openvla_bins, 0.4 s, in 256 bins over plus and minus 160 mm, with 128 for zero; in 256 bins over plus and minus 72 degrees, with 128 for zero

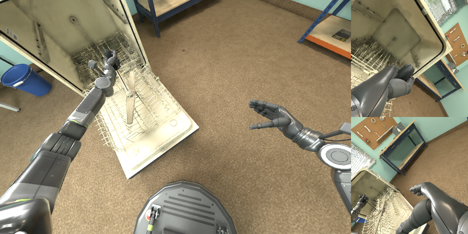R 293 -12 441, -90 -12 42, 33 -81 49, 96, tips 15 -12 123, 21 106 124, 4 106 125, -13 107 122, -28 104 102. L -293 -338 634, 62 -71 33, 78 53 -33, 0, tips 36 -75 94, 21 -41 68, 6 -38 66, -9 -40 63, -25 -31 59. Camera 801, -11 -41 -91

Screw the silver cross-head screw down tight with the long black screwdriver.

128 128 128 128 128 128 255 128 128 128 128 128 128 128 128 128 128 128 128 128 128 128 134 133 127 129 132 139 0 128 128 128 127 128 127 128 127 129 126 129 123 127 127 127
